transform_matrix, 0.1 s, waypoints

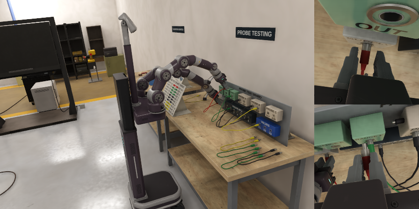R 664 -132 282, 55 0 -84, 1 -100 0, 13. L 691 28 95, 54 0 -84, 0 -100 0, 28. Base. Camera -334 -1690 867, 24 90 -35, 95 -29 -10
right matrix: 0.838 0.005 0.546 0.664 0.003 -1.000 0.005 -0.132 0.546 -0.002 -0.838 0.282; gripper: 0.013
left matrix: 0.841 -0.002 0.541 0.691 -0.002 -1.000 0.000 0.028 0.541 -0.001 -0.841 0.095; gripper: 0.028
base: 0.000 0.000 0.000

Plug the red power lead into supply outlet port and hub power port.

right matrix: 0.838 0.005 0.546 0.664 0.003 -1.000 0.005 -0.131 0.546 -0.003 -0.838 0.281; gripper: 0.000
left matrix: 0.841 -0.007 0.541 0.682 -0.006 -1.000 -0.003 0.031 0.541 -0.001 -0.841 0.115
